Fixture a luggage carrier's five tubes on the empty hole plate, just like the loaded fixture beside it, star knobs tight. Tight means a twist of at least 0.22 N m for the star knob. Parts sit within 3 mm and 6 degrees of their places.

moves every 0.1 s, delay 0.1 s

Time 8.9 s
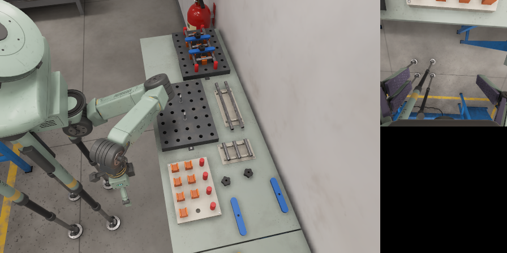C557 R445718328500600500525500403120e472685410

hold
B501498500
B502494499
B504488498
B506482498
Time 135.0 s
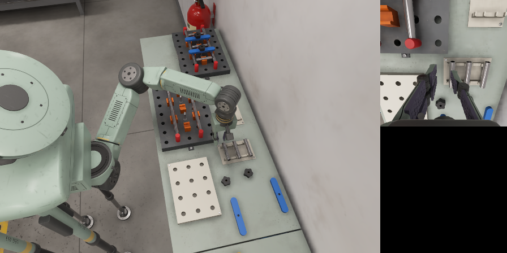C557 R534729379499600500598501520028e453681417

R515517488
R508516494
R502512498
R500506500
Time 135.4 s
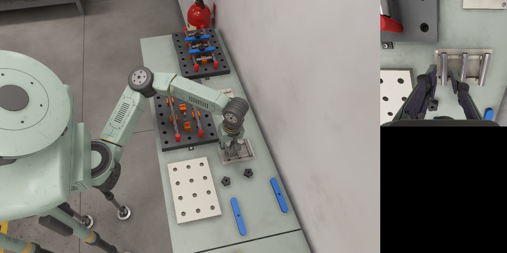C557 R538736375499600500598501520028e457683416

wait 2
R500500500
R500501500
R500505500
R500509501
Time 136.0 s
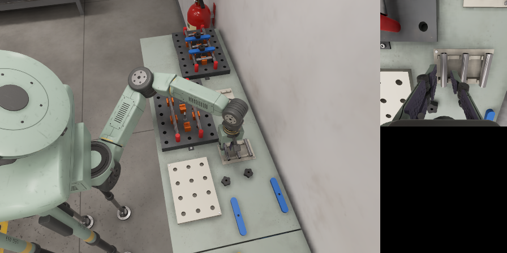C557 R538737375500600500598500520028e457684416

R500511501
R500509500
R500505500
R500502500
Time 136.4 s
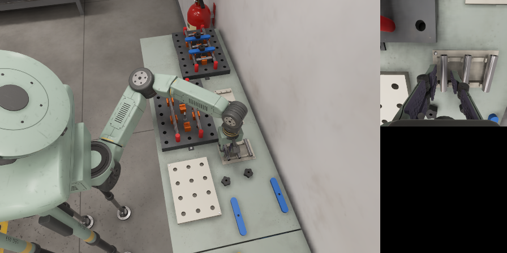C557 R538741376500600500598500520028e457686417

hold
R500500500500500500472
hold
hold
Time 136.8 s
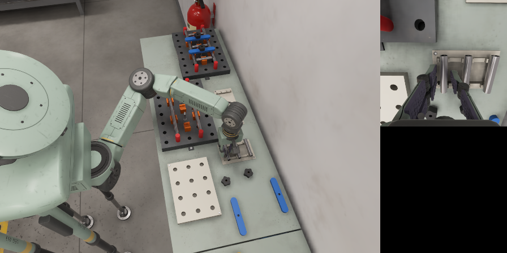C557 R538741376500600500598500520027e457686417

hold
hold
hold
hold
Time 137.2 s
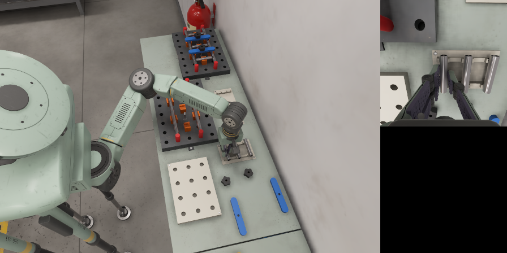C557 R538741376500600500598500520015e457686417

hold
hold
hold
R500493500
R499486502500499500500
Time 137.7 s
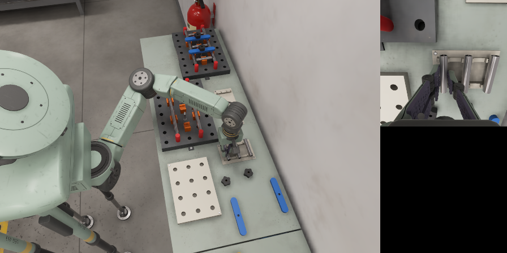C557 R538741376500600500598500520015e457686417

R493480510500494500500
R486476520500487500500
R479476532500480500500
R474479540500476500500
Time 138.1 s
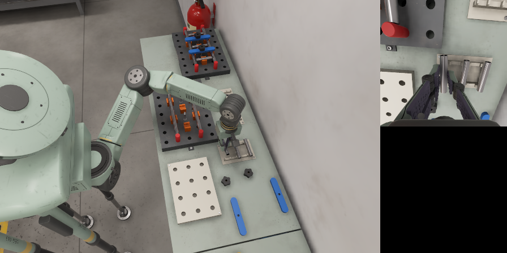C557 R533731382500600500594500533015e449680418

R471483543500474501500e464502511
R470487544500473501500e465506511
R470490545500473501500
R470490545500473501500
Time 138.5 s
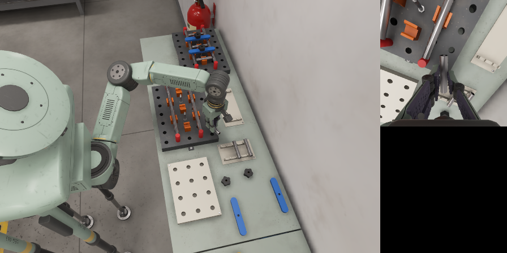C557 R521725401500600500574500568015e432680423

R469491546500472500500
R470493546500473500500
R470494546500473501500e473509503
R469496546500473501500e476512504
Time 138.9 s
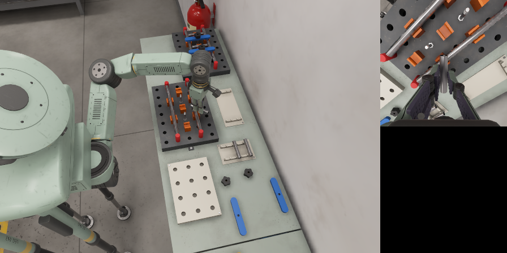C557 R509721419501600499544500590015e420679423

R468499547501472501500
R470500545501474501500
R473503541501476500500
R478506534500480500500
